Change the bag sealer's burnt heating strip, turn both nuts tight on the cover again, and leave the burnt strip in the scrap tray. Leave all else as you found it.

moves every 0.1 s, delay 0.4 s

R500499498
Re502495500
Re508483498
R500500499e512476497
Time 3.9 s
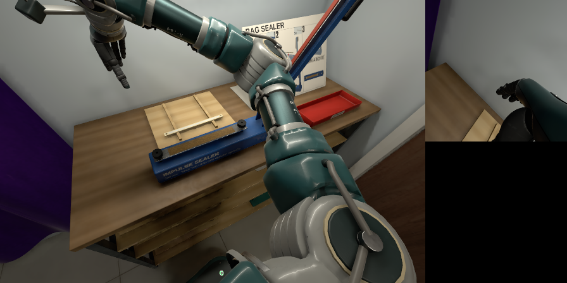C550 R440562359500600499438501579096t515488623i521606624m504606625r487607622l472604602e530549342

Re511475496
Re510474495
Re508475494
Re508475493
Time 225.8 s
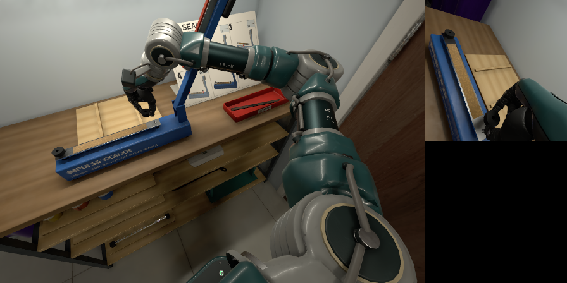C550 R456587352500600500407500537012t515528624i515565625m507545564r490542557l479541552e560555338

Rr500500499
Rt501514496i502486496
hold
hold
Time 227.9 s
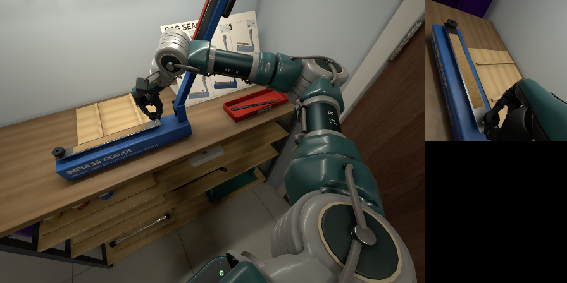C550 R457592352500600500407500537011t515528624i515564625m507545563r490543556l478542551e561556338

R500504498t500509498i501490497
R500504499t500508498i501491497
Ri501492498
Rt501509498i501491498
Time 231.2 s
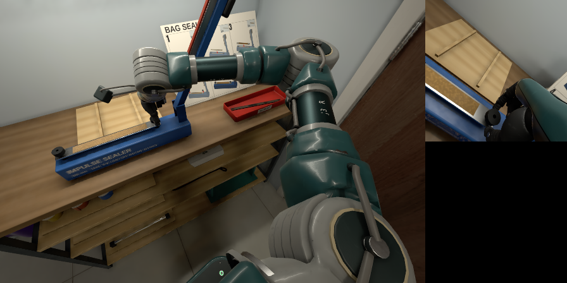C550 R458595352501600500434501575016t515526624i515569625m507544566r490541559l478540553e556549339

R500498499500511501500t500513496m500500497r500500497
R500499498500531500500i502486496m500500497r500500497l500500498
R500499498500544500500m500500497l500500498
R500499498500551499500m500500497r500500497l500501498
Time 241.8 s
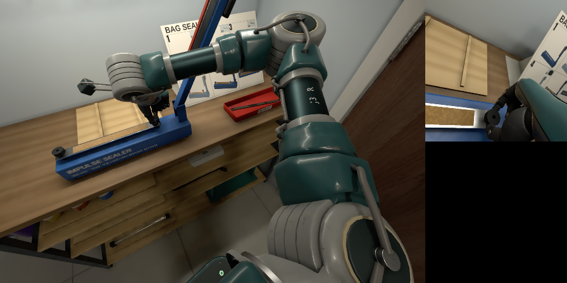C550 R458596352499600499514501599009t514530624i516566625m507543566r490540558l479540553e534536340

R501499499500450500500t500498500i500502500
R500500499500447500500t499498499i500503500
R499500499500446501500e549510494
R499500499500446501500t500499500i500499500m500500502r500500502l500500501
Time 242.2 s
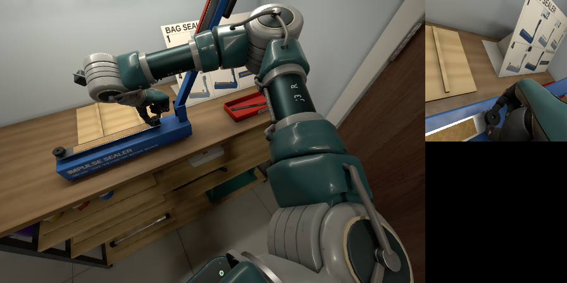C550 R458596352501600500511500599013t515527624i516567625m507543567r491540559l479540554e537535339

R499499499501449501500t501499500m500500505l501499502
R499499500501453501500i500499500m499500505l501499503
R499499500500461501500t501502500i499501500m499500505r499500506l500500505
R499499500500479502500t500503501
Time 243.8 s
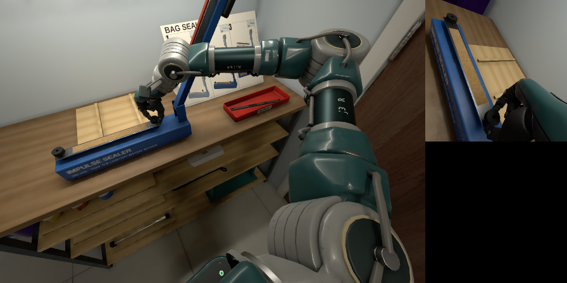C550 R457596352500600500409500542009t514530624i516565625m506544569r490540562l479539556e561543336

R500500498500555500500t502514496m500501497r500501498l500501498
R500500498500555499500
R500500498500555499500e447492501
R500500498500542499500t501507498i501493498e459491498
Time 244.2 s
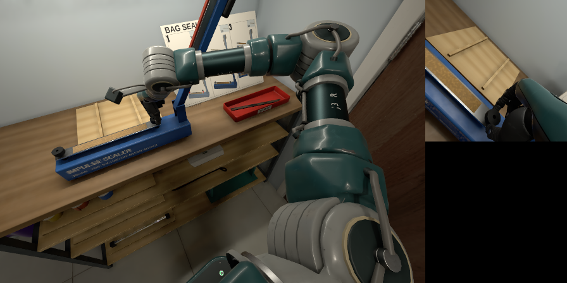C550 R457596352500600500452500588009t514530624i515566625m506543566r490541559l479540553e550539339

Rt501500500i500500501m500499501r500500501l500500501
R501500499500491499500t501499500i500501500
R501499499500466499500t501499500i500501500
R501499499500452500500t500498500i500502500
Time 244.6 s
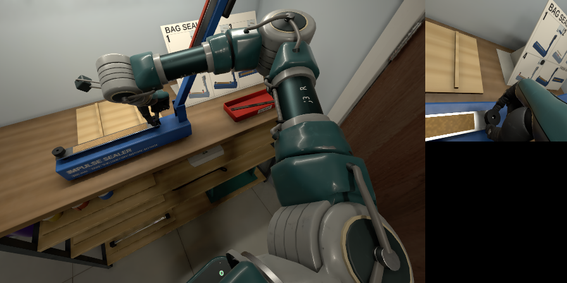C550 R458596352499600500528500596010t514530624i515566625m506544563r490541557l478541552e531535339

R501499499500447500500t499498500i500503500
R500499499500446500500t499499500i500501500e550510495
R499499499500446500500
R499499500500448501500t501503500i500496500m500500510r500499508l501498507
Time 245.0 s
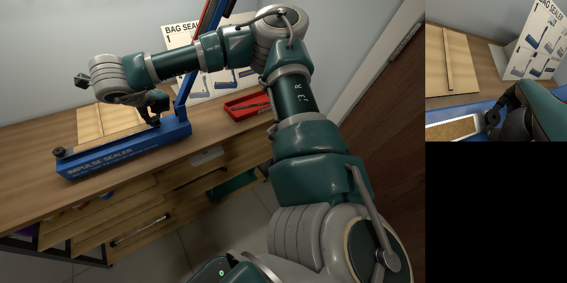C550 R458596352500600500506500600013t515527624i515568625m506543564r490541558l478541553e541536339

R499499500500452502500
R499499500500459502500t501501500i500499500
R499499499500475501500t501504499i501495499m500501501r500500501l500500501
R499499499500494501500t501510497i502489497m500500497r500500497l500500498
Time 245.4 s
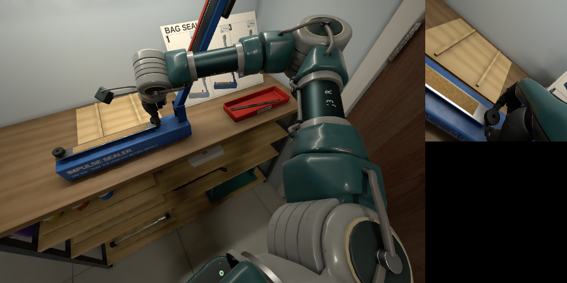C550 R458596352502600500435501576015t514526624i515569625m506543565r490541558l478541553e558541337

R500499498500516500500t501516496i502485496l501500497
R500499498500533500500m500500497r500500497e490500503
R500499497500544500500m500500497r500500497l501501497
R500500498500550500500m500500497
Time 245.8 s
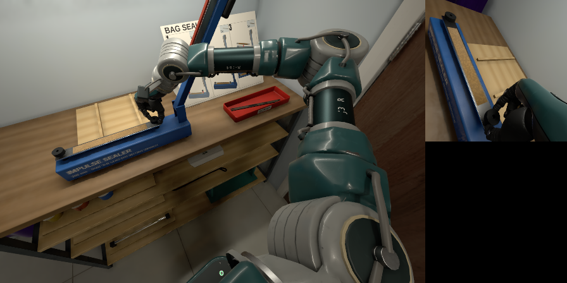C550 R457596353501600500407501537011t515529624i515567625m506543573r490540565l479539559e562544336

R500499498500554500500t503513496i502486496m500500497r500500497l500500498
R499499498500555499500m500500497r500501497l500500498e452486506
R499499498500556499500e446481502
R499499498501556499500m500500497r500501498l500501498
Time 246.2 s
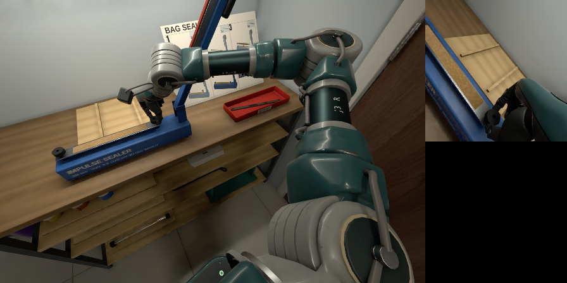C550 R458596352500600499444501583009t514531624i516567625m506543568r490540561l479539555e555542338

R500499498501542499500t501507498i500493498m500500499r500500499l500500499e459488497
R500499499t500501500i500501500m500500501r500499501l500500501
R501499499500491499500t500499500m500500502
R501500500500466499500t501499500i501501500r500500501
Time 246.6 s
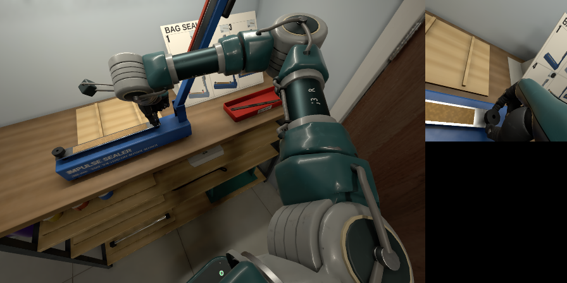C550 R458596352499600499510501599009t515530624i516566625m506543565r490541558l479540553e534536339

R501499500500452500500t500498500i500502500
R501499499500447500500t500498500i500503500
R500499499500446500500t499500500i500501500
R499500499500446500500t500498500i500499500m500500502r500500502l500500501
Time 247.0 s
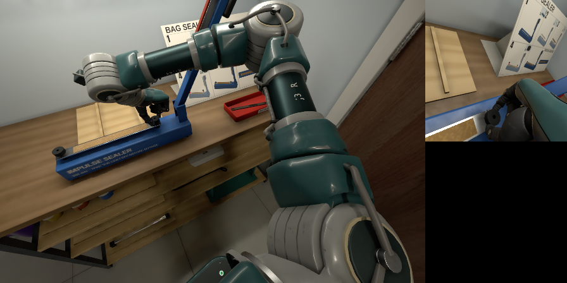C550 R458596352500600500523500597012t515529624i516568625m506543566r491540559l479540553e536534339

R499499500500449501500t500503500i499497500m500500508r499500507l500499506e537512493
R499499500501453502500i499497500
R499498500501459502500i499496500
R499499500500475501500i500498500
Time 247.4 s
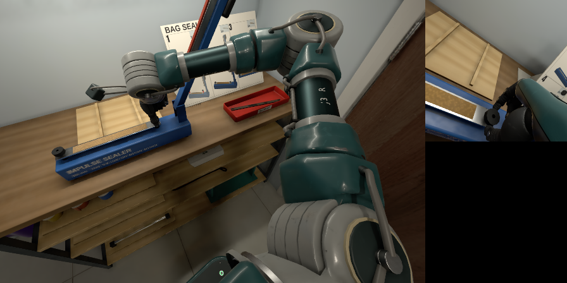C550 R458596352501600500450501586015t515527624i516570625m506543566r491541559l479540554e555539338

R499499499500494501500t501507498i502492498m500500499r500500499l501501499
R500500498500516500500t501513496i502488496m500500497r500500497l501500497
R500500497499533500500t501511497i502491498l501500497e492500503
R500499497499544500500t501511497i501490497m500500497r500500497l501500497
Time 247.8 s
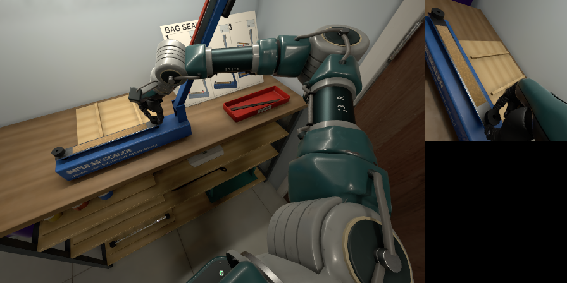C550 R457596353501600501408500538012t515528625i515568626m507543574r490541566l478539560e562543336

R500499497500550500500t502512497i501488497m500500497r500500497
R499499497501554499500t503513496i501486496m500500497l500500498
R499499498501556499500i502486496m500500497r500501497l500500498e450486506
R499499498500556499500m500500497l500501498e447485503
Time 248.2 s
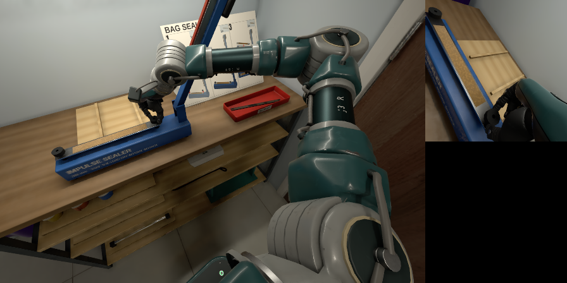C550 R458596352500600499429501571010t514530624i516567625m507543570r490540562l479539556e558542337

R500499498500556499500m500500497r500501497l500501498
R499499498501544499500
R499498498501522499500t504513496m500501498r500501498l500501498
R500498499
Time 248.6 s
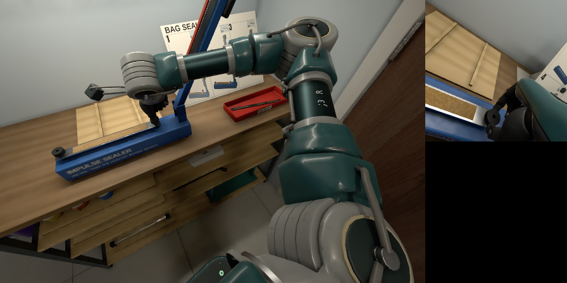C550 R458596352500600499490501599009t514530624i515567625m507543567r490541559l479539554e540537340

R500499499500501500500
hold
hold
R499498499500498500500t502507498i501493498
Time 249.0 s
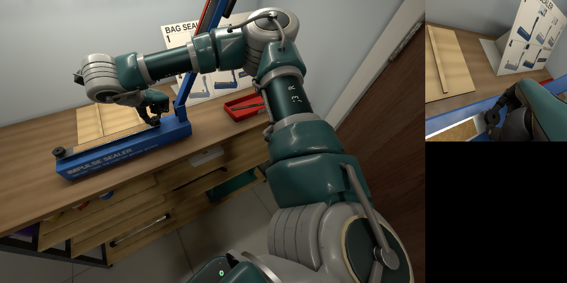C550 R458596352500600500538500593010t514530624i516567625m507544564r490542557l478541552e530536339

R499497500500492500500t500499500i500499500
R499497500500475500500i500501500
R500497500500458500500t500499500i500502500e538499499
R501499499500449500500t500499500i500503500
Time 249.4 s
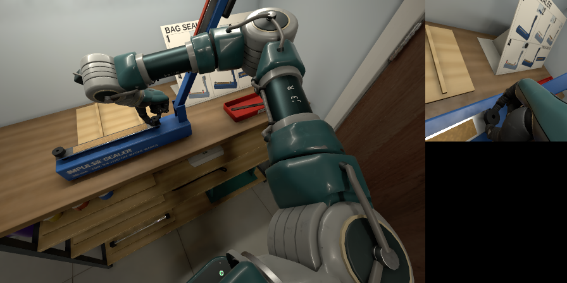C550 R458596352500600500538500592010t515530624i516566625m507544563r490542556l478541551e529536339

R501499499500447501500t500501500i500501500
R500500500500446501500t500501500i500499500
R500500500500447501500t500499500i500499500m499499511r500498510l501498509
R500500499500451501500t500499500i500497500e533510493
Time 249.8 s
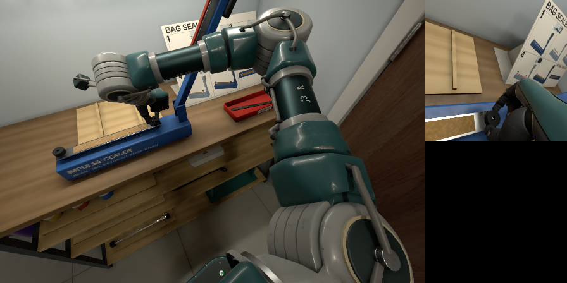C550 R457595352501600500496501600014t515527624i515568625m507544563r490542556l478541551e543536339

R500500500500455501500m500500508
R499499500501467502500
R499500500500484501500t500502500i500499500
R500499498500506500500t501509498i501494498m500500498r500500498l500500498
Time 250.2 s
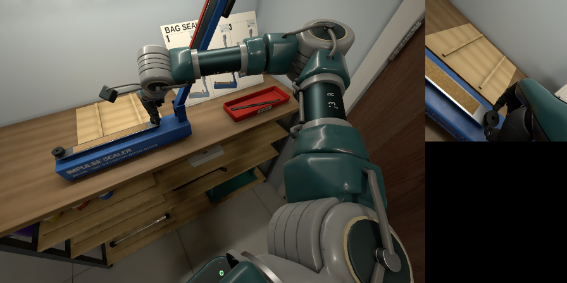C550 R457595352501600500428501569014t515526624i515568625m506543570r490540562l479539556e559542337

R500500497500526500500t501515497i501488497m500500497r500500497e495502502
R500500497500538500500t502515496i502487497m500500497r500500497l501500497
R500500497499547500500t503514496i502487496m500500497r500500497
R499499497500553500500t504514496i502486496m500500497r500500497l501501497
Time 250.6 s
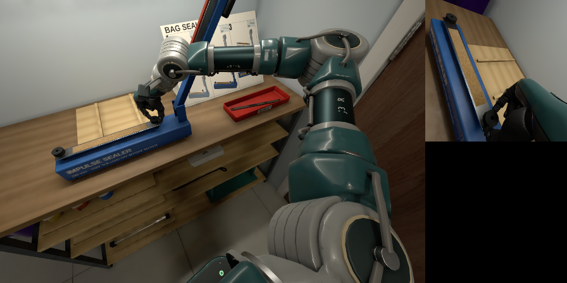C550 R457595353501600500408500538013t515527624i516567625m506543574r490540566l479539560e562543336

R499499497500555500500m500500497r500500497
R499499497500555499500t505514496m500500497r500500497l500500498e450486505
R498499498500556499500m500500497r500500497l500500498
R498499498501552499500t504511497i501490497e449486498
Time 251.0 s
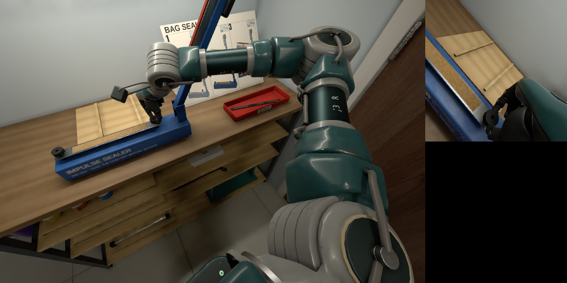C550 R457595353500600499444501583009t513530624i516565625m507544570r490540562l479539557e552541339

R498499498501531499500t501504499i500497499m500500501r500500501l500500501
R499499499501506499500t501500500i500501500m500500502
R500499500500478500500t501499500i501501500
R500499500500458500500t501498500
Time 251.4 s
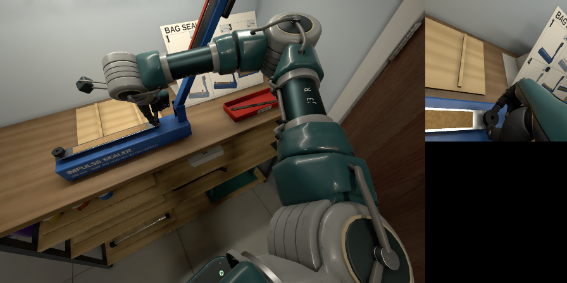C550 R457595352500600499519501598010t513529624i516565625m507544566r490540559l479540553e532536340

R501499499500449500500t501498500i500501500
R501500499500447500500t501498500i500502500
R500500499500446501500t500498500i500501500e548512494
R500500500500447501500t501500500i500498500
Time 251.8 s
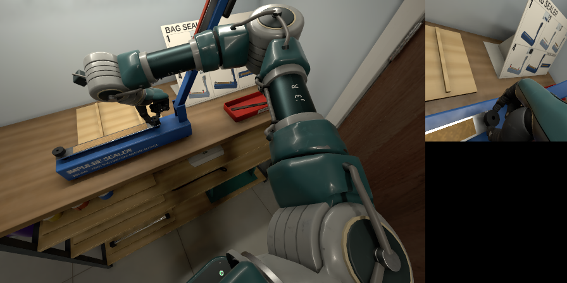C550 R458595352500600499514500599013t512528624i516567625m507544567r490540560l479540555e538536339

R500499500500451501500t501499500i500499500m500500503r500500502l500500502
R499500500500455501500i499501500m500500505l501499502
R499499500500467502500t501504501i499498501m500500506r500500505l500499504
R499499500500485502500
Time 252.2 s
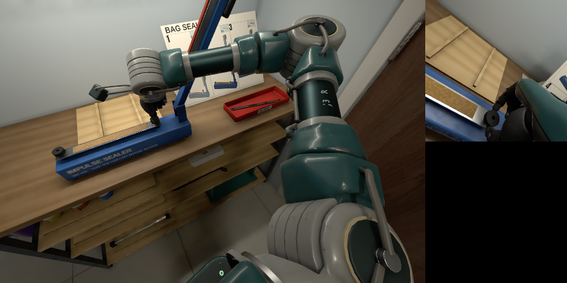C550 R457595352501600500441501581016t513525624i516569625m507544568r490540560l479540555e556540337

Rt501504500i500496500
Rt501504499
Rt501508498i501493498m500500497r500501498l501501498
Rt501509497i501492497r500500497
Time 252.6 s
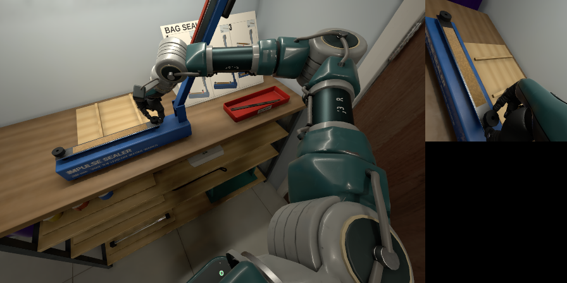C550 R457595353500600500407500538014t514526625i515568626m507543573r490540564l479539558e562544336

Rt502511497i502491497m500500497l501501497
R500499498500509500500t502511497m500500497r500500497
R501499497500525499500t502513497i501490498m500500497l500500498
R501498497500538499500t502514497i501488497m500500497r500500497l500500498e487498504
R500498497500547500500t503515496i501486496m500500497r500500497l500500498
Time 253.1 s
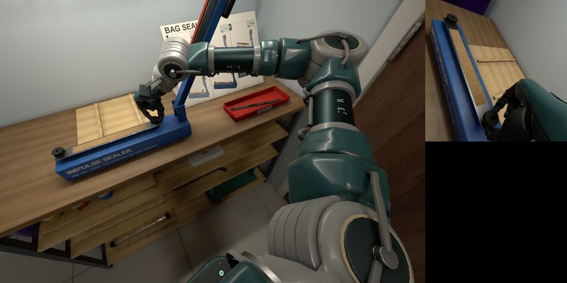C550 R457596353500600500408500539011t514528624i516564625m507544571r491540563l479540556e562544336

R500499497500553500500i502485495m500500497l500501498
R499498498500555499500i503484495m500500497r499501498l500501498
R499498498501556499500m500500497r499501498l500501498e448482504
R499498498501556499500
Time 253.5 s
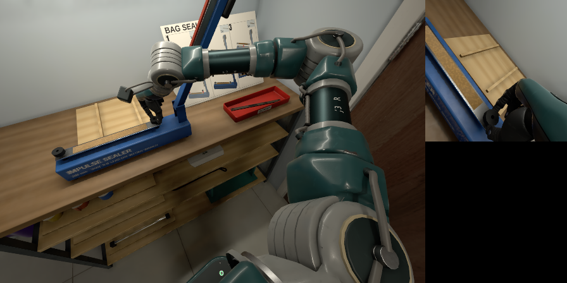C550 R458596352500600499436501577010t513530624i515565625m507544567r491540560l479540554e557543338

R499498498501552499500t503512497i501489497m500501499r500501499e450486498
R499498498500531499500t501504499i500496499m500500501r500500501
R499498499501506499500t501500500i500501500l500500501
R500499500500478500500t501499500i500501500
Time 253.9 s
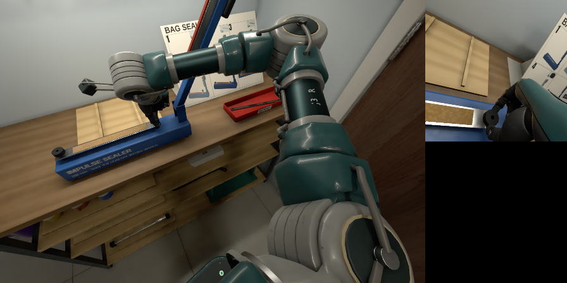C550 R458595352500600499510501600010t513529624i516564625m507544564r490541557l478541552e537537340

R500499500500458500500t501498500i500501500
R500500499500448500500t501498500i501502500
R500500499500446500500i500501500e550509496
R500500499500447501500t501498500i500501500m500500503r500500502l500500501
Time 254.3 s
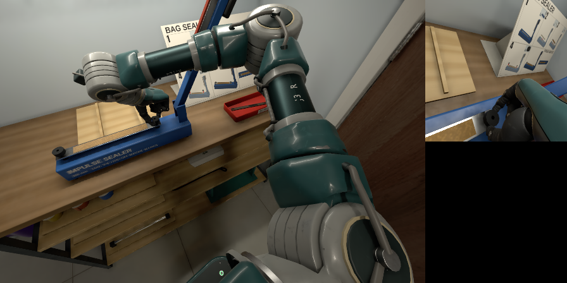C550 R458595352500600500523500597013t512527624i515567625m507544564r490541558l478541552e534535339

R500499499500448501500t502503500i499498500m499500510r500499508l501498507
R500500499500451501500t502503500
R500500500500455501500t502508499i501493499m500500504r500500503l501499504
R499500500500467501500t501512497i502488497m500500497r500501498l500501498
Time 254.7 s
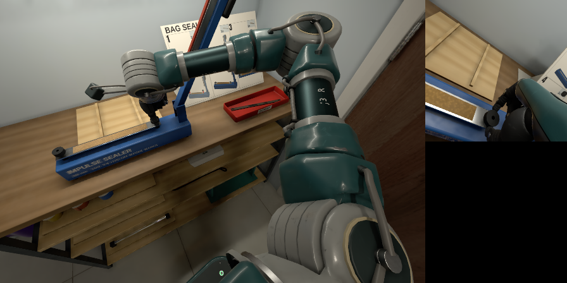C550 R457595352501600500450501586015t513525624i516568625m507544565r490541559l478541553e553539338

R499499500500484501500t501514496i502485496r500500497l501500497
R500499498500505501500t500514496m500500497r500500497l501500497
R500499498500526500500t500515496i502486496m500500497r500500497l500500498
R500499498500539500500m500500497r500500497l500500498e487498504
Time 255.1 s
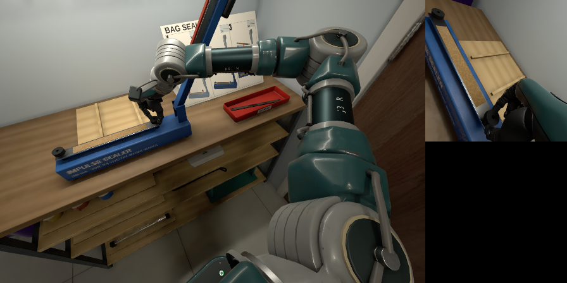C550 R457596353501600500409501540010t516529624i516566625m506543572r490540564l479540558e562544336

R500500498500547500500t502515496m500500497r500500497l500500498
R500500498500552500500m500500497r500501497l500501498
R500499498500555499500
R499499498500555499500m500501498r500501498l500501498e448483504
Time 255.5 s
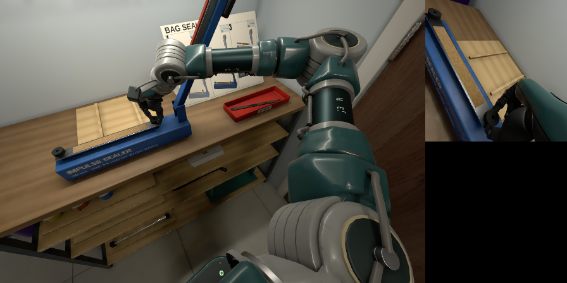C550 R457595353501600500423500564009t514530624i516565625m506543568r490540560l479540555e559543337

R499499498500555499500
R499499498501552499500t503511497i501489497r500501499e451486498
R500499499500531499500t501504499i500497499m500499500r500500501l500500501
R500499499500505499500t501500500i500501500m500499501
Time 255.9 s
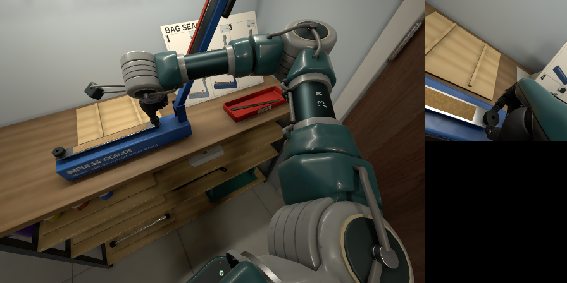C550 R457595352500600499500501600010t513530624i516565625m506544564r490541557l478541552e542539340

R501499499500478499500t501499500i500501500
R501499499500458499500t501499500i500502500
R501500499500449500500t500498500i500502500e549507499
R500500499500446500500t499495500i500504500m500500501r500500501l500499501
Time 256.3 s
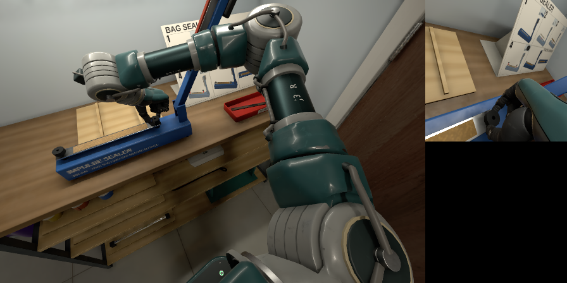C550 R458595352500600500534500594011t513528624i516566625m507543564r490541558l478541552e531535339

R500500499500446501500t500495500i500504500m500500505r500499504l501498503
R500500499500447501500t501499500i500501500m500500506r500499504
R500500499500451501500m500500506r500500504l501498503e532511493
R499499500500455501500t501501500m500500504r499501503l500500502
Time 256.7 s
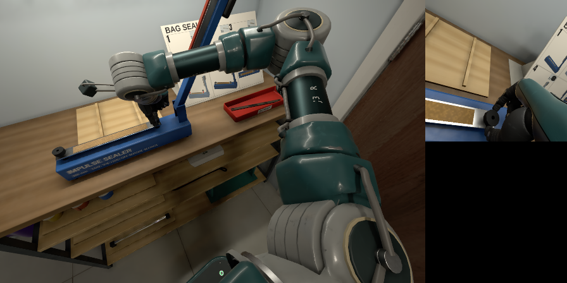C550 R458595352501600500468501595016t514525624i516569625m506543565r490541558l478541553e548538339

R499498500500466501500t500505500i499495500m500500503r500500504l500500504
Rt500505500
R500500499i500495500
Ri501497499l500501500
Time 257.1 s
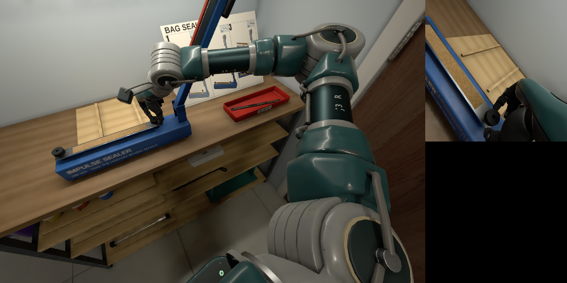C550 R457595352501600500413501550018t515524624i516570625m507543572r490541563l479538557e561542336

Rt501508498i501491498m500501498r500500498l500501498
Rt502514496i502486496m500500497r500500497l501500497
Rt502514496i502485496m500500497l501500497
R500499498500509500500t501515496i502484496m500500497r500500497
R500499498500525500500m500500497r499500497l500500498e495500502
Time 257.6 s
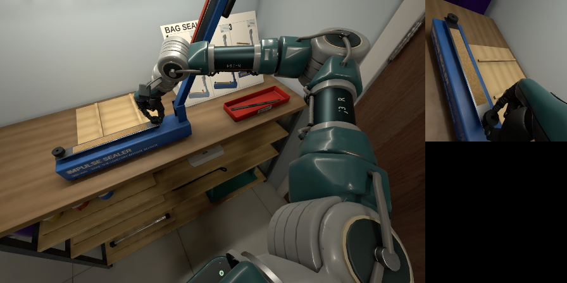C550 R457595353500600500407500537010t515529624i515566625m507544572r491540564l479539558e562543336

R500499498500538500500t502514496m500500497l500500498
R500499498500547500500t502513496i502485495m500500497r500500497l500501498
R500499498500553499500t502511497i502488496m500500497l500501498
R500499498500555499500t502509498i502490497m500500497r500501497l500501498
R500499497501555499500t502510497m500500497l500501498e448485504
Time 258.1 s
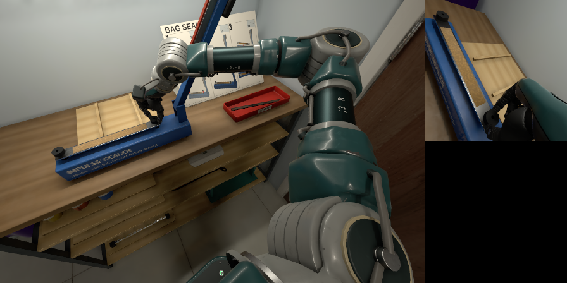C550 R457596353500600500418500558010t514530624i515565626m507544569r490540561l479539555e560543337

R499498498501555499500t502514496i502487496m500501498l500501498
R499498498500551499500t501511497i501489497r500501499e450487498
R499498498500531499500t500504499i500496499m500500501r500500501l500500501
R500498498500505499500t501499500i500501500
